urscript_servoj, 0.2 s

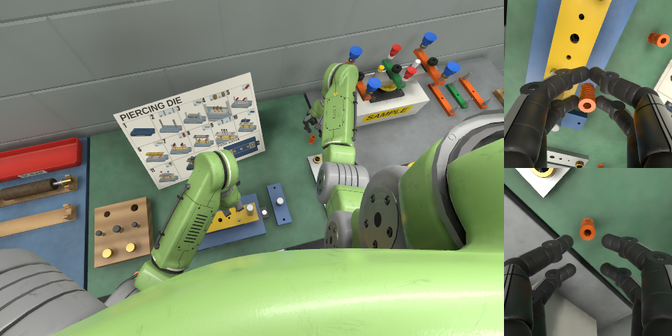R joints 21 0 42 55 140 119 68, 497 -362 70, 1 0 -100, 64 77 0, 29, tips 18 -23 147, 18 22 146, -18 22 146, -18 -23 147. L joints -43 -43 60 93 124 142 7, 282 16 135, 1 1 -100, 94 35 1, 0, tips 18 7 146, 18 -6 146, -18 -17 146, -18 16 146. Torso joints 824. Base. Head -13 67. Camera 89 -15 826, 38 -9 -92, -23 -97 0
servoj([0.3749, -0.0082, 0.7381, 0.9631, 2.4365, 2.0785, 1.1816]) # right
rq_move(196) # right
set_thumb([0.018, -0.023, 0.147]) # right
set_index([0.018, 0.022, 0.146]) # right
set_middle([-0.018, 0.022, 0.146]) # right
set_ring([-0.018, -0.023, 0.147]) # right
servoj([-0.7426, -0.7431, 1.0412, 1.6220, 2.1639, 2.4753, 0.1295]) # left
rq_move(255) # left
set_thumb([0.018, 0.007, 0.146]) # left
set_index([0.018, -0.006, 0.146]) # left
set_middle([-0.018, -0.017, 0.146]) # left
set_ring([-0.018, 0.016, 0.146]) # left
set_torso([0.824])
set_base([0.000, 0.000, 0.0000])
set_head([-0.2342, 1.1711])

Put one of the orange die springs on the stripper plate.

servoj([0.3747, -0.0055, 0.7360, 0.9611, 2.4376, 2.0768, 1.1827]) # right
set_index([0.018, 0.023, 0.147]) # right
servoj([-0.8030, -0.7462, 0.9705, 1.6741, 2.2050, 2.4352, 0.2240]) # left
set_thumb([0.018, 0.005, 0.145]) # left
set_index([0.018, -0.002, 0.144]) # left
set_middle([-0.018, -0.013, 0.145]) # left
set_ring([-0.018, 0.012, 0.145]) # left
set_base([0.000, 0.000, -0.0001])
set_head([-0.2339, 1.1696])
